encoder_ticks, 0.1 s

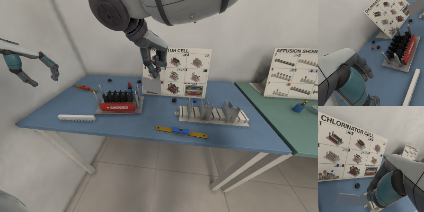R joints 159 2 -100 100 85 -98 120, 654 202 232, 8 -4 -100, 89 -45 9, 0, tips 19 51 152, 25 65 154, 9 56 79. L joints 22 65 62 110 88 -103 -12, 471 661 205, 0 0 -100, -97 26 0, 50, tips 22 -23 153, 30 -93 154, 6 -93 154. Torso joints 281. Camera 257 31 419, 71 28 -65, 37 -93 0
3854,2070,912,3187,3014,928,3414,0,19,51,152,25,65,154,9,56,79,2293,2790,2755,3298,3044,871,1908,50,22,-23,153,30,-93,154,6,-93,154,281

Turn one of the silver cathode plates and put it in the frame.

3834,2078,939,3201,2963,970,3336,0,29,80,139,31,36,140,9,56,79,2293,2791,2755,3298,3044,872,1908,50,22,-22,153,30,-92,155,6,-93,154,282
